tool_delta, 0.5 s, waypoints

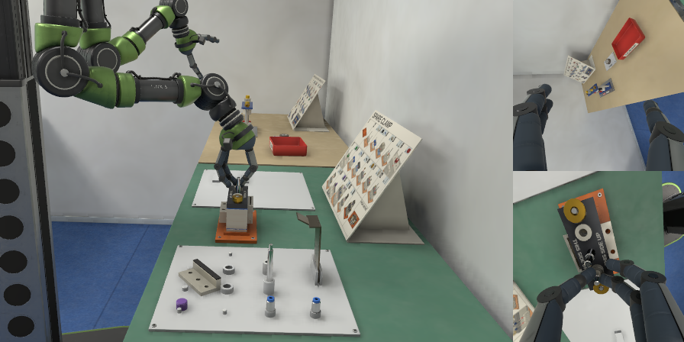R -37 365 1149, 1 100 0, -98 1 18, 8, tips 0 -12 145, 12 19 146, -12 7 146. L -182 93 1804, 55 50 67, -32 87 -38, 126, tips 0 75 145, 12 -74 147, -12 -74 147. Base. Camera 1282, 1 28 96, 100 -4 0

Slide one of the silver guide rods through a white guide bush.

R500500500499501500505t500497500i500503500m500504500 L501500500500500500500 B500500500
